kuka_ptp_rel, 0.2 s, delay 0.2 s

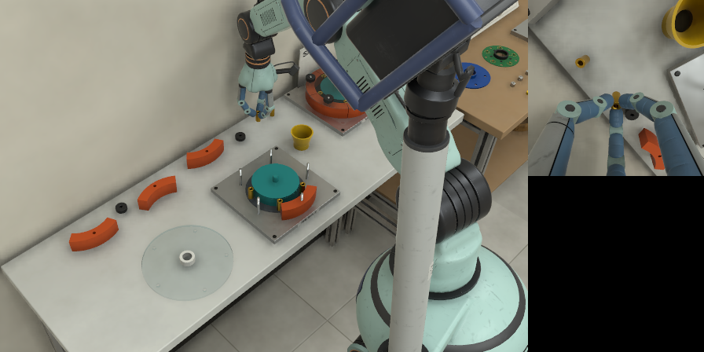R joints 21 43 80 3 50 -131, 540 -210 902, 0 0 -100, -33 95 0, 8, tips 0 -12 147, 11 7 146, -10 6 147. Torso joints 288. Base. Camera -211 755 1932, 42 -55 -72, -79 -61 1

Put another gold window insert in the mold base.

PTP_REL {A1 -0.07, A2 -3.95, A3 5.28, A4 0.40, A5 -1.06, A6 0.94}
GRIP(0.0)
